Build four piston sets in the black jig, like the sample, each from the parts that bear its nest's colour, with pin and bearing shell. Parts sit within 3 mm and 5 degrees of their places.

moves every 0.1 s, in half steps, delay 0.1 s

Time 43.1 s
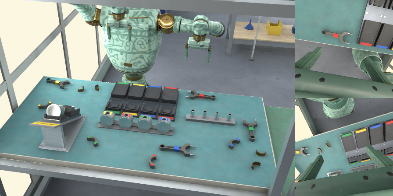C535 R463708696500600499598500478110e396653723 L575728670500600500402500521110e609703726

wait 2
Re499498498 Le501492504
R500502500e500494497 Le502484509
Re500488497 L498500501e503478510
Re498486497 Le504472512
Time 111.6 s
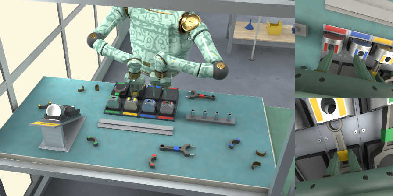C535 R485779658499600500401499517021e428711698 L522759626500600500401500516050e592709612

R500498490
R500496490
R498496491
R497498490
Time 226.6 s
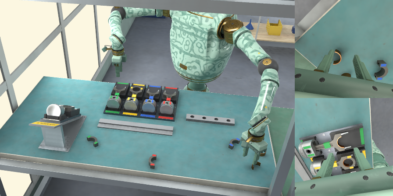C535 R462751673500600500517500599051e459686744 L622777526501600500449501586050e642692589

hold
hold
L499498498
hold
hold
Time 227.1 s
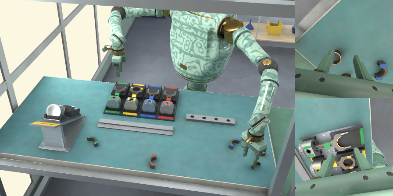C535 R462751673500600500517500599051e459686744 L622777526501600500449501586050e642692589

hold
L504502502500500500472
L509506505
L520514510500498500500
L527520512500496500500
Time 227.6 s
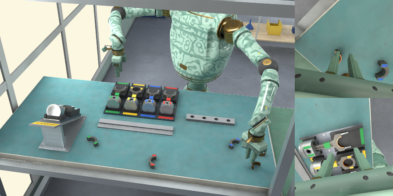C535 R462751673500600500517500599051e459686744 L623778526501600500449501586022e643692589

L528522513500494500500
L527522515
L517524509
L508526504500498500500
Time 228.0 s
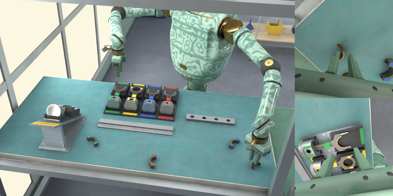C535 R462751673500600500517500599051e459686744 L629783529502600500446501584022e646693590

L503520500
L500512500
L500506500
hold
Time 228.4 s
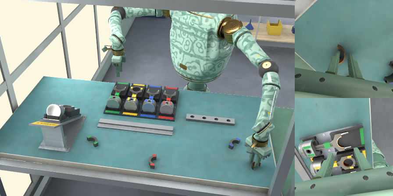C535 R462751673500600500517500599051e459686744 L630787529502600500445501584022e644695590

hold
hold
L501498502500500500478
hold
hold
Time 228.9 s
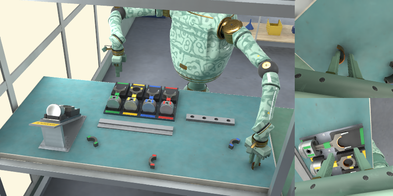C535 R462751673500600500517500599051e459686744 L630787529502600500445501584007e644695590

hold
hold
hold
L500490500
L500478500
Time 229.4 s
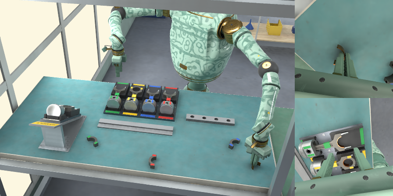C535 R462751673500600500517500599051e459686744 L630787529502600500445501584003e644695590

L501464502500500503500
L501454502
L500462500
L500476500
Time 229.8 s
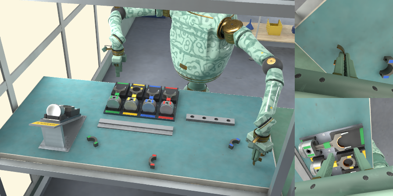C535 R462751673500600500517500599051e459686744 L630779529500600500445501584003e648691591

L500488500
hold
hold
hold
B496500497
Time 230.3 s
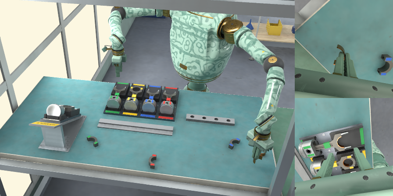C535 R462751673500600500517500599051e459686744 L630777529500600500445500584003e649690591

B485500489
B470500479
B457500470
B449500464
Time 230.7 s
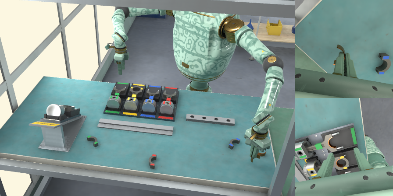C535 R465751681500600501520499598051e465686753 L628778531501600500448500586003e650690594

L502498503 B447500463
B451500466
B460500471
B474500481
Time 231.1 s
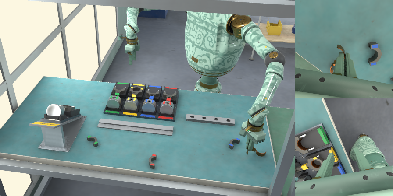C535 R482751712500600500531500595051e487686780 L626777544500600500459500591003e654690602

hold
hold
L496502498
L493496508500506500500
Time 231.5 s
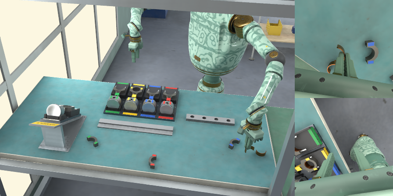C535 R484751716500600500533500594051e494686787 L624777546501600500461500592003e655690604

L489492519498514501500
L472488532500528500500
L456486545500540500500
L446484555500550500500
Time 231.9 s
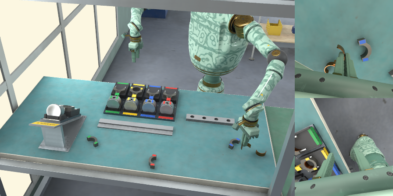C535 R485751717500600500533500594051e494686787 L620776551500600499476501597003e657689604

L443482563501556502500
L439480565501558502500
L441480564500558500500
L441482564500558500500
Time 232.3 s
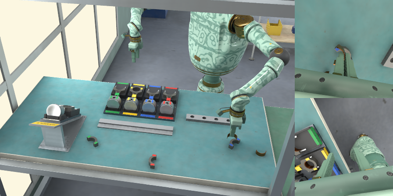C535 R485751716500600500533500594051e494686787 L607772564500600499518501598003e659687605

L439482565502558499500
L439482565503558500500
L438484564501558502500
L440484563500556500500
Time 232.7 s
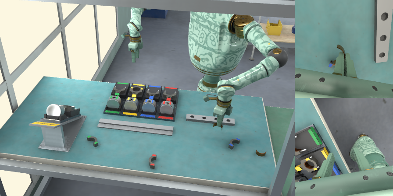C535 R485751716500600500533500594051e494686787 L594768578500600500558500581003e657687604

L439484565500558500500e465502492
L441484564500558500500
L443484563500558500500
L441486564501558502500
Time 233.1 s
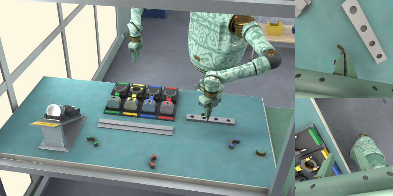C535 R485751716500600500533500594051e494686787 L580765592500600500588500548003e650688602

L440486563501558502500
L438486564500558500500
L440486563500556500500
L441488564500556500500
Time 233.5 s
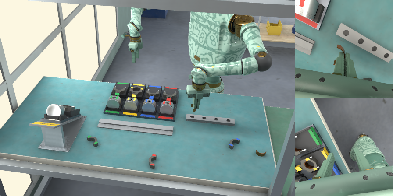C535 R485751716500600500533500594051e494686787 L566762605501600500600499506003e639690601

L441488564500558500500e431504503
L438488564501558502500
L440490563501558502500
L438494564500558503500
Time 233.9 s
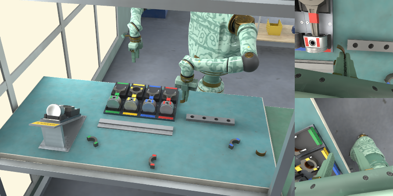C535 R485751716500600500533500594051e494686787 L553760619501600501593500462003e624692602

L440500563498558501500
L441502564498558501500
L440504563500558500500
L438508564501558502500
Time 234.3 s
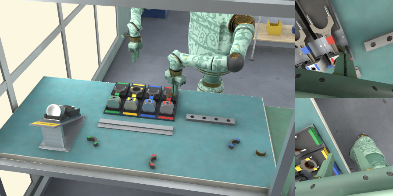C535 R485751716500600500533500594051e494686787 L539760633501600500567499426003e608695606

L440514563500558503500
L440518563500558503500
L440520563500556503500
L441520561500556503500
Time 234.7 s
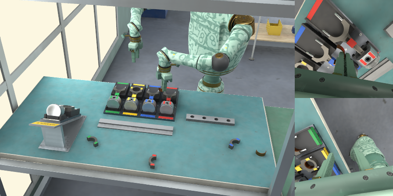C535 R485751716500600500533500594051e494686787 L526763647502600500529500404003e592700615

L442520558500554503500
L451522551498546501500
L461522538498536501500
L476520524500522503500
